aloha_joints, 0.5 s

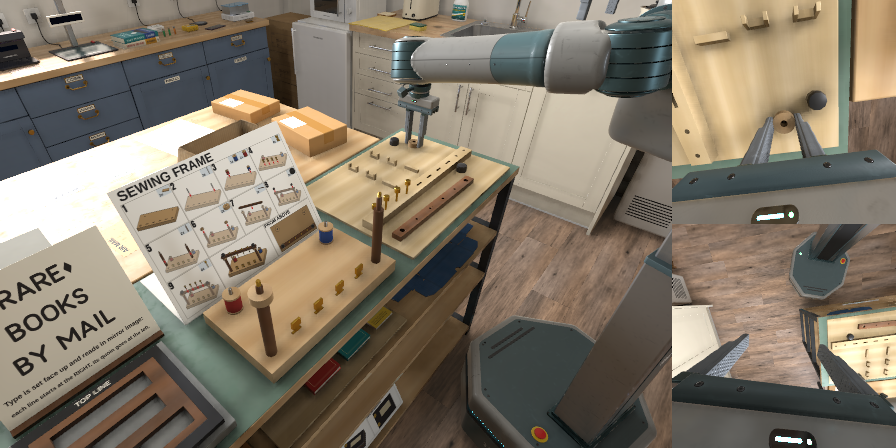R joints 111 56 -78 124 -62 107 -106, 437 -280 430, 0 0 -100, 0 100 0, 128. L joints 79 19 -101 70 85 -73 -20, 701 113 28, 0 0 -100, 96 29 0, 38. Torso joints 820. Base. Camera -259 1015 679, 67 -41 -62, -53 -85 -2
[1.386, 0.331, -1.771, 1.220, 1.491, -1.268, -0.357, 0.30, 1.945, 0.976, -1.360, 2.170, -1.089, 1.865, -1.852, 1.00, 0.820, 0.000, 0.000, 0.000]

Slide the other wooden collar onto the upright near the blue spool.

[1.426, 0.377, -1.759, 1.307, 1.500, -1.303, -0.324, 0.01, 1.945, 0.976, -1.360, 2.171, -1.089, 1.864, -1.851, 1.00, 0.820, 0.000, 0.000, 0.000]
